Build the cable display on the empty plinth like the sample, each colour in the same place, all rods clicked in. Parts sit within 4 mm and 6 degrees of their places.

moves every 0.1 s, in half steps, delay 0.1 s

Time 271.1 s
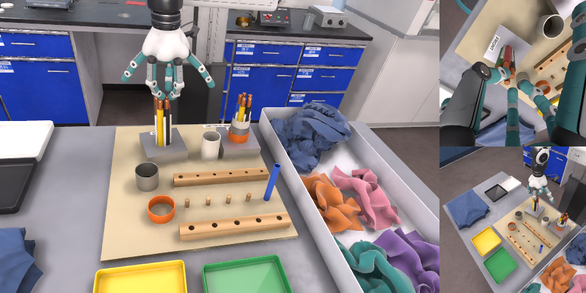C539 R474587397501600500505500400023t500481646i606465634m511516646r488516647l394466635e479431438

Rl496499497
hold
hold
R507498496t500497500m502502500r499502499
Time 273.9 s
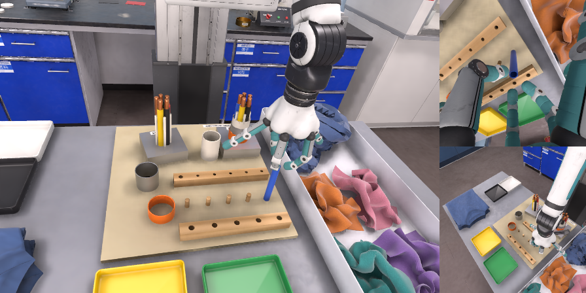C539 R540603361500600500521500402030t500477646i612463630m513519646r486518646l387464630e515457416

R498520501
R498514501
R496510502
hold
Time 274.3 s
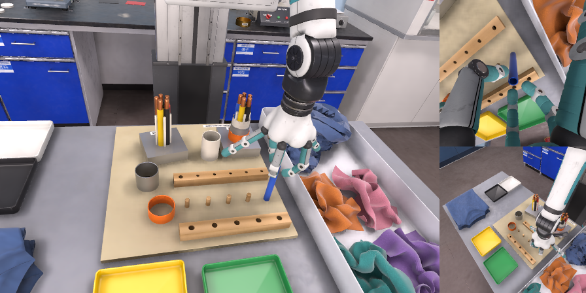C539 R541608361500600500521500402030t500477646i612463630m513519646r486518646l387464630e516461414

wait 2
R499498503t500503500m498497500r502498500
R502498504t500504500m498496500r503496500
Rt500504500m497496500
R499496503t500504500m497496500r503496500
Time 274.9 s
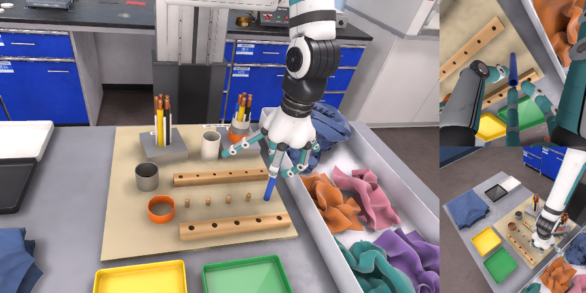C539 R541608362500600500521500402026t500479646i612463630m512517647r488517647l387464630e517461414

Rt500504500m497496500r503496500
Rt500504500m497496500r503496500
Rt500504501m497495500r503496500
Rt500504501m497495500r503496500
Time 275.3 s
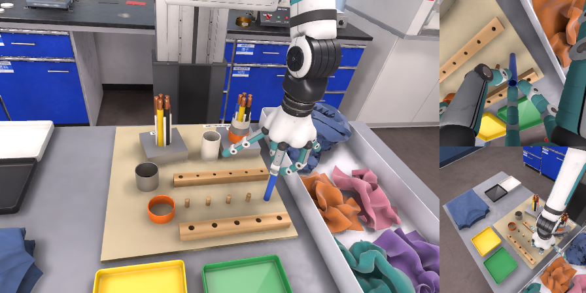C539 R541608362500600500521500402015t500484646i612463629m509512647r491512647l387464630e517461414

Rt500499500m500499500r504495500
Rt500504497m497496497r503497497
Rt500509494i496502504m495494495r504495495l503501502
Ri494502505l507502506
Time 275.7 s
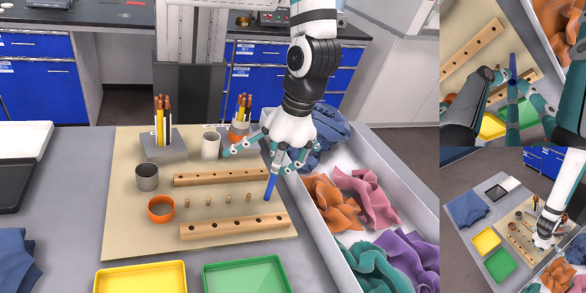C539 R541608362500600500521500402011t500484647i612463629m508510647r493509648l387464630e517461414

Ri494502505
R498492501t500508496i494502505l506502505
R499484503i494502505l506502505
R499476503i494502505m496494496l506502505
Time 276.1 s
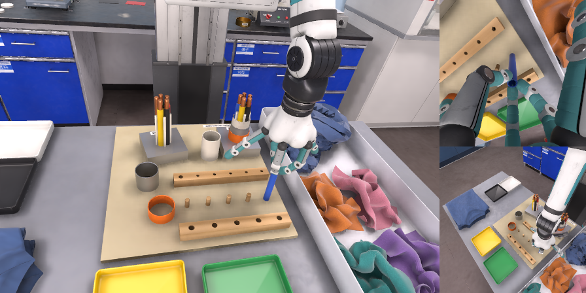C539 R541607362500600500521500402010t500486646i606466635m507510647r493510646l394466635e517461414

R499468503i494502504r504495497l506502504
R500456500i497501502l503501502
R497446504
R486440512t500508496i497501502m496493496r504494496l503501502
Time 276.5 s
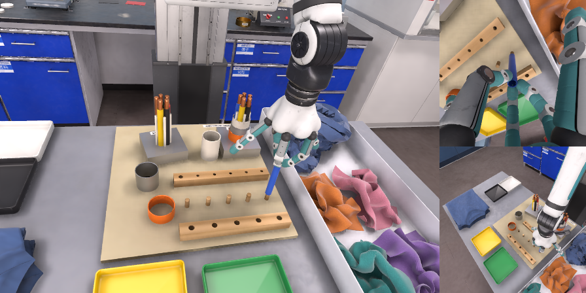C539 R541601362500600500521500402010t500486646i599468640m507510647r492510646l401468641e515456417

R471438519
R458440523
R447448528t500509495
R439460530m495493495
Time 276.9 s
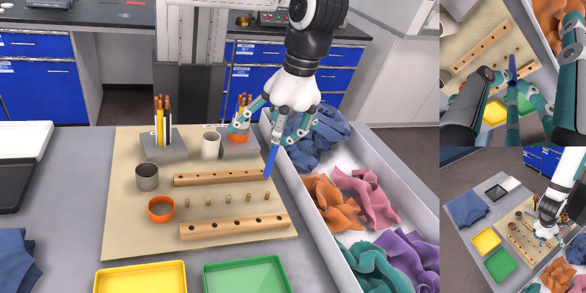C539 R536588365500600500521500402010t500486646i597469642m508510647r493510646l404469642e510446424

R434468528500502500500
R434470530500506500500t500510495m495492495r505494496
R438468533502506499500
R440468532502506499500t500510494r505493495
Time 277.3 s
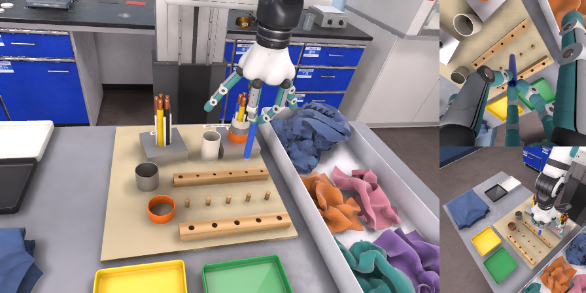C539 R523580371501600499519499402010t500486646i596469642m507510646r493510646l404469642e502437431

R439468530500506500500r505493496
R440466532500506500500
R440466532500508500500
R438466533500508500500
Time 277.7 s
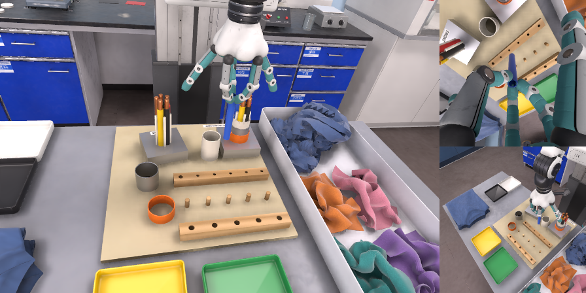C539 R510573378502600500515499401010t500486646i596469642m508510647r493510646l404469642e495431440

R438464533501506502500
R438464533503506501500
R438466533502506499500
R438470533500506500500
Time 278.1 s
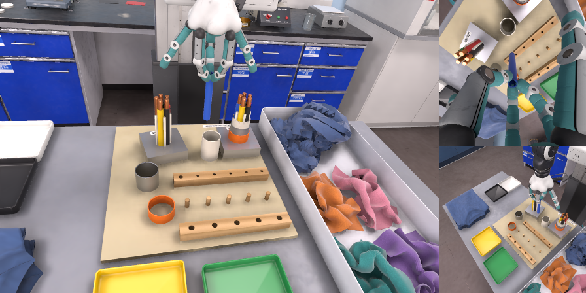C539 R497566384502600500510500400010t500486646i596469642m508510647r493510647l404469642e489425450

R440472532500506500500
R440478532
R441484529501504502500
R445488525
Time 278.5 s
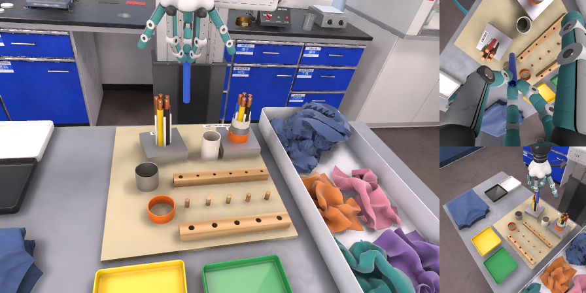C539 R484560391503600500506500400010t500486646i596469642m508510647r493510647l404469642e484422459

R451494524
R459498520500500500500
R462500518
R468502516m494492495r505492495
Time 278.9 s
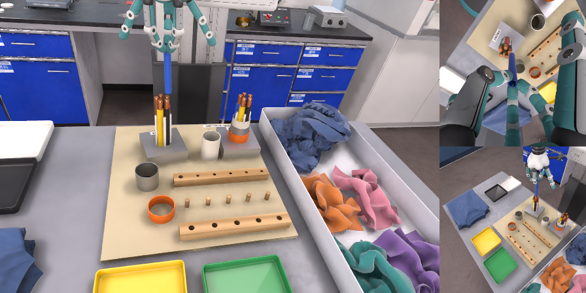C539 R473559396503600500505499400010t500486646i596469642m508510647r493510647l404469642e482421464

R473508513
R482512509
R491516504
R496514502
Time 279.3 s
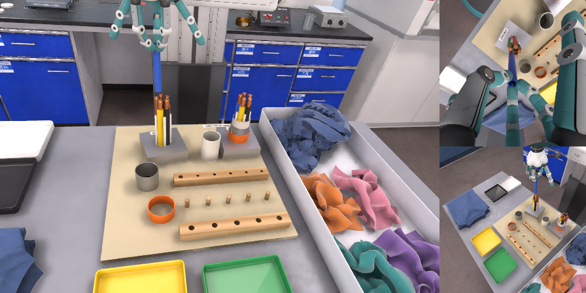C539 R468561399503600500504500400010t500486646i596469642m507510647r492510647l404469642e481421464

R496510502
hold
hold
hold
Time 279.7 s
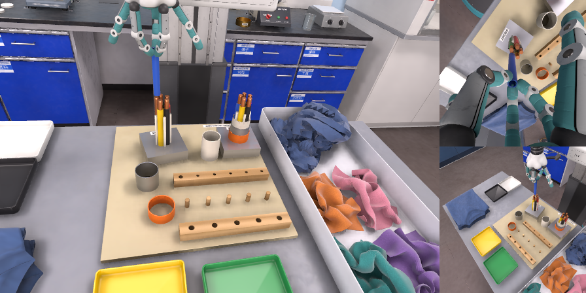C539 R467563399502600500505500400010t500486646i596469642m507510647r492510647l404469642e480422462

R500500500
R499500498498500501500
R497500499
hold
R496500502
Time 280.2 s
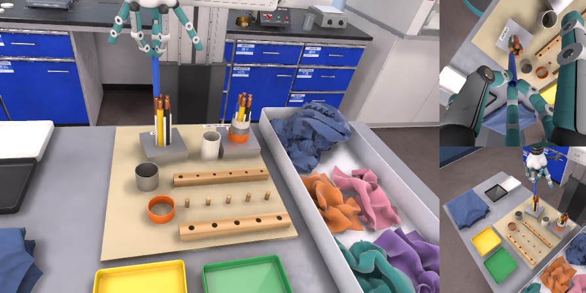C539 R467563398502600499505499400010t500486646i596469642m507510647r492510647l404469642e480422462

R498502501
hold
hold
R498498501
hold
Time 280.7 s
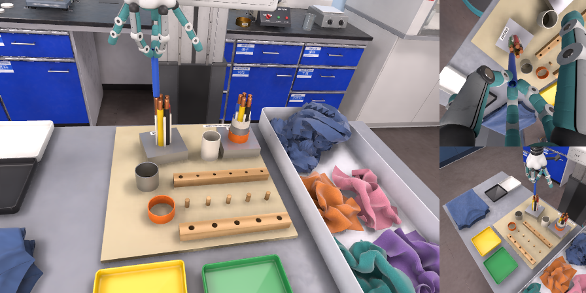C539 R467564398502600499505499400010t500486646i596469642m507510647r492510647l404469642e480422461

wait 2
R498502501
hold
R498502501
R498502501
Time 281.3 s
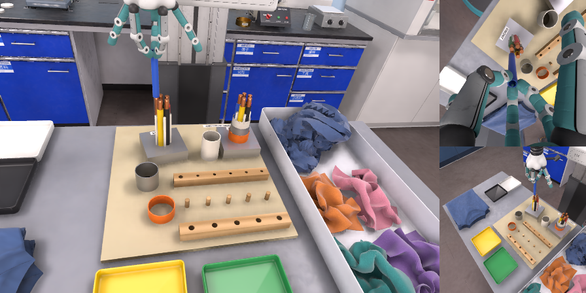C539 R467564398502600499505499400010t500486646i596469642m507510647r492510647l404469642e480422461

R498504501
R500504500t500510495m495491494r506492494
R500506500
R499508503
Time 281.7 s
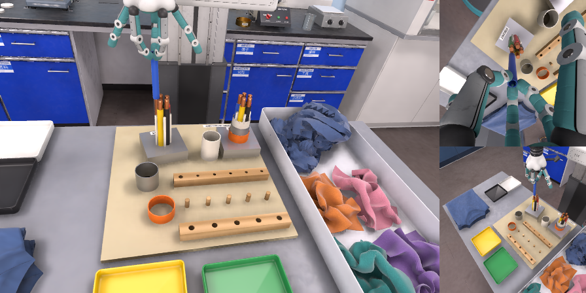C539 R467565398502600499504499400010t500486646i596469642m507510646r493509646l404469642e480422460

R499510503
R499510503
R499510503
R499510503
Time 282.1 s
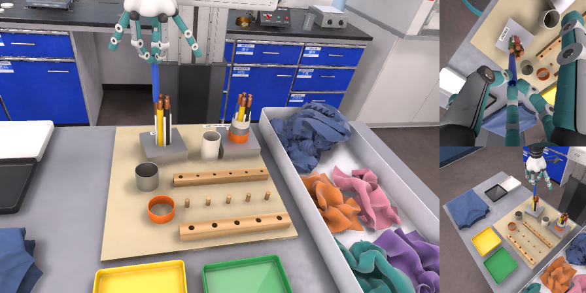C539 R467567398502600499505499400009t500486646i596469642m508510646r493509646l404469642e479423458

R499510503
R499510503
R499510503
R498510501
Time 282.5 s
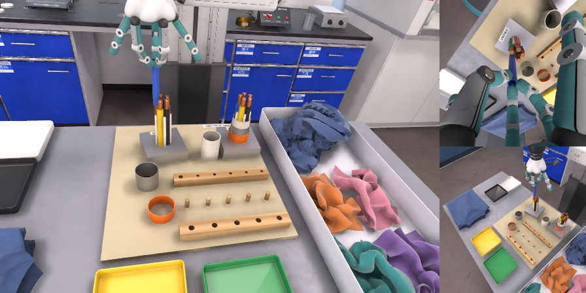C539 R467570399502600499505499400009t500486646i596469642m508510646r493509646l404469642e479423456

R498510501
R498510501m495493495r505493495
R499510503
R498510501
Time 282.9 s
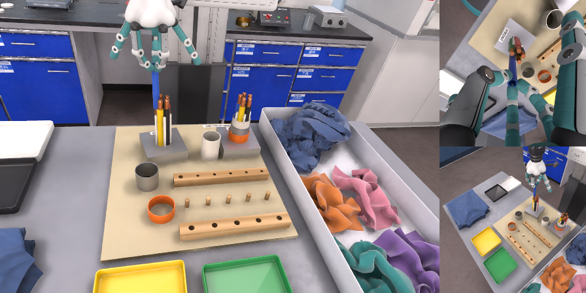C539 R467572398502600499505499400010t500486646i596469642m508510646r493509646l404469642e478424453

R498510501
R498510501
R499510503
R499510503
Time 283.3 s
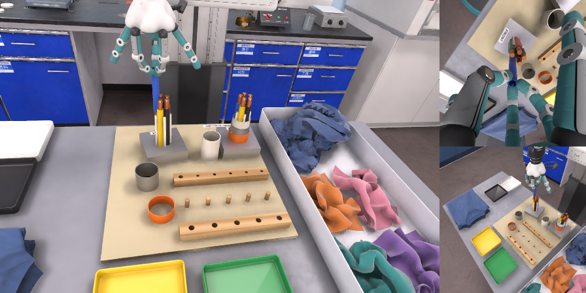C539 R467575398502600499505499400010t500486646i596469642m508510646r493509646l404469642e478425451

R500510500
R500510500
R500510500
R499510503
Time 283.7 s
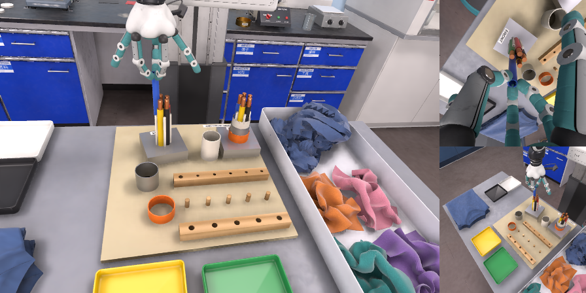C539 R467577398502600499504499400010t500486646i596469642m508510646r493509646l404469642e477426448

R498510501
R500510500
R501510502
R499510503
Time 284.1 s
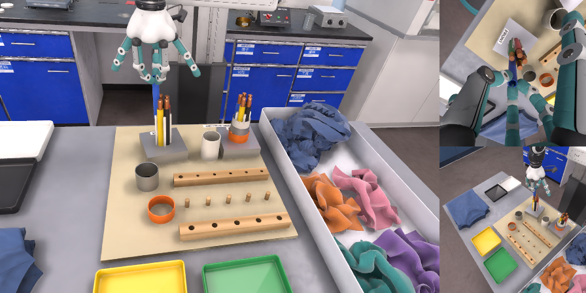C539 R467580398502600499505499400010t500486646i596469642m508510646r493509646l404469642e477427446

R499510503
R499510503
R500512504
R500512504
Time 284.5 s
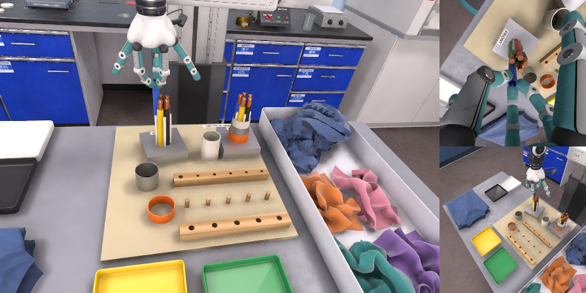C539 R467582399502600499505499400010t500486646i596469642m508510646r493509646l404469642e476429444

R499510503
R499510503
R497510504
R497510504
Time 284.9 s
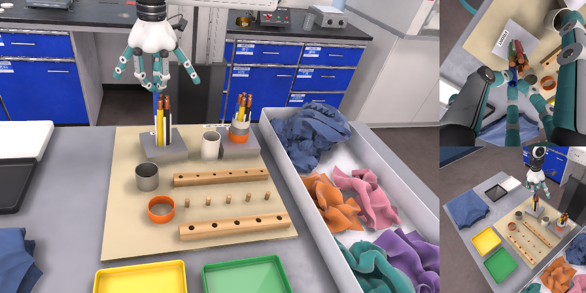C539 R467585399502600499505499400010t500486646i596469642m508510646r493510646l404469642e475430441

R497510504
R497510504
R497510504
R499508503
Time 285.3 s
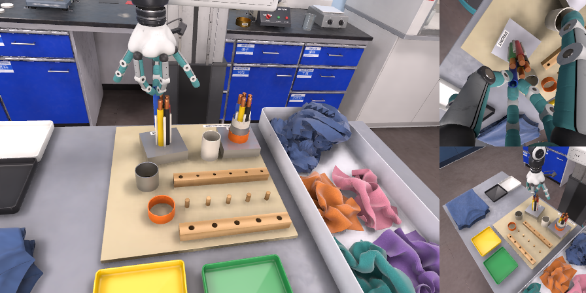C539 R467587399502600499505499400010t500487646i596469642m508511647r493510646l404469642e475431439

Rt501510494m493492495
hold
hold
Rt500506497m496495497r503496497
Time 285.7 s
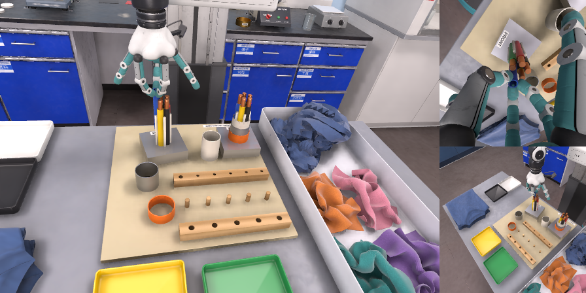C539 R467588399502600499505499400010t500487646i596469642m508511647r493510646l404469642e475432438

Rt500501500m500499500r500499500
Rt500499500m501500500r500500499
Rr500500499
Rt500499499m500500499r500500499
Rt500499500m501501499r499501500
Rt500495500m503504499r497504500
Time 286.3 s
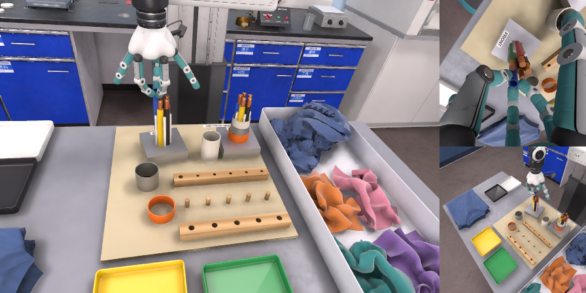C539 R467588399502600499504499400014t500485646i596469642m509512647r492512646l404469642e475432438

Rt500494500i508497494m504506499r496505500l492497494
Rt500496500i509497493m503504500l488496491
Ri510497493l488496490
R498498501i510497492l490497492
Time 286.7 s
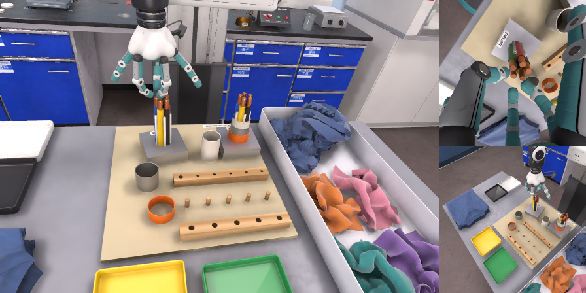C539 R467588399502600499504499400025t500479646i603467637m513517646r489516646l396466637e475432438

R497492499i508497493
R499486498l496499497
R503482501i504499496
R505482502
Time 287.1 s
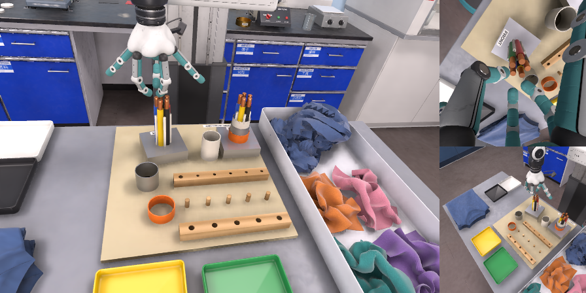C539 R467586398502600499504499400026t500479646i610464632m513517646r488517646l388464630e475431439

hold
hold
hold
hold
R507498501500496500500t500496500m502503500r497503500
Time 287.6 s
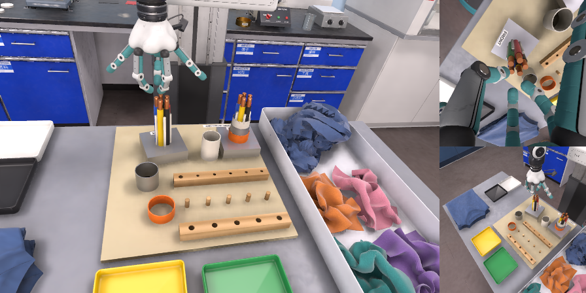C539 R467585398502600499505499400026t500479646i610465632m513517646r488517646l388464630e476430441

R519498502500492500500t500493500m504506500r495506500
R528496502500486500500t500490500m506508500r494508500
R532496502498480501500t500489500m506509500r493509500
R535496503498476501500t500489500m507509500r493510500
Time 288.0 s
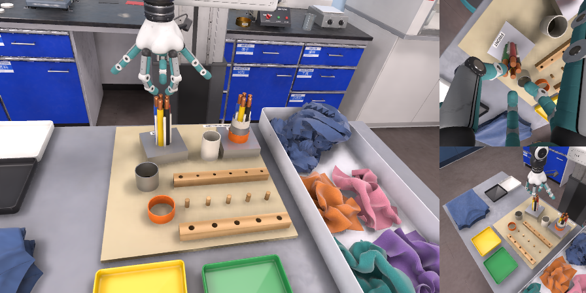C539 R472584398502600499513499401042t500471646i610465632m517523646r483523646l388464630e478430441

R538498504500472500500t500490500m506509500r494509500
R537500502500470500500
R537500502500468500500
R537500502500466500500
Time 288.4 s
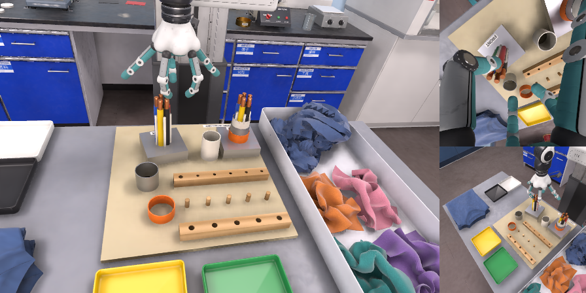C539 R480584399501600499533499406065t500459646i610465632m524533646r477532646l388464630e482429441

R537502502500466500500
R537504502500466500500
R536504500500466500500
R537504502500466500500
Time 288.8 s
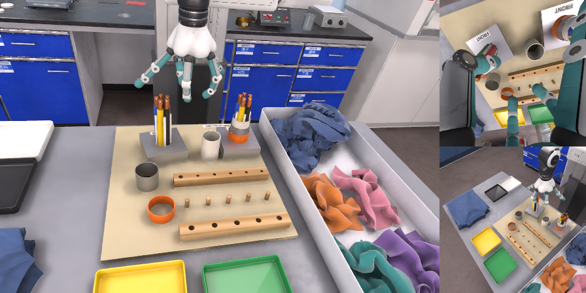C539 R489585399500600500557499418066t500459646i610465632m524533646r476533646l388464630e486429441

R537506502500468500500
R537504502500472500500
R535504503499474498500
R533502504499478498500
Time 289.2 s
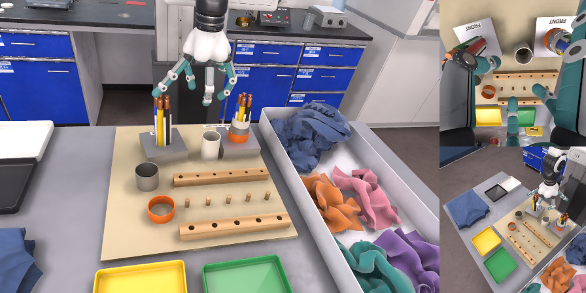C539 R497586399500600500574500433066t500459646i610465632m524533646r476533646l388464630e491430439

R530502503500482500500
R523502502500488500500
R514500502500492500500
hold
